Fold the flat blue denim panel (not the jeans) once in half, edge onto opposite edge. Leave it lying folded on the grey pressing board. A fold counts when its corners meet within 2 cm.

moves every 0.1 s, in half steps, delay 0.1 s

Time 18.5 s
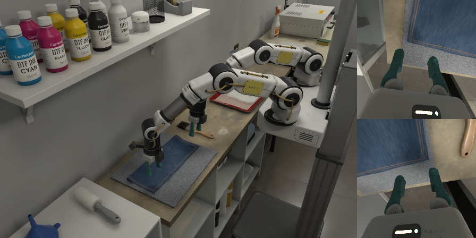C534 R516714541492600498557507582048e587624561 L471714478498600499558501582048e538620493

hold
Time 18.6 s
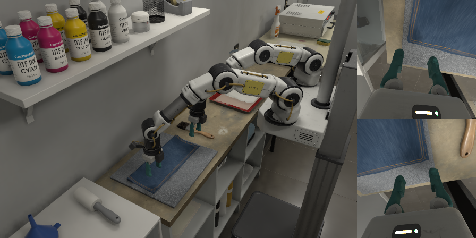C534 R516714541492600498557507582048e587624561 L471714478498600499558501582048e538620493

done
